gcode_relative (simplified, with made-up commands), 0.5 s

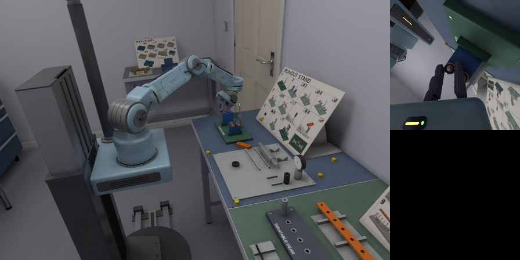R 511 271 67, -51 -69 -52, 71 1 -71, 21. Base. Camera 165 -891 611, 13 88 -46, 98 -19 -8

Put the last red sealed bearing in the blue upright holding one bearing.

G91 G1 X-0.1 Y0.2 Z-0.7 A0.2 B0.1 C-0.1 S35.8
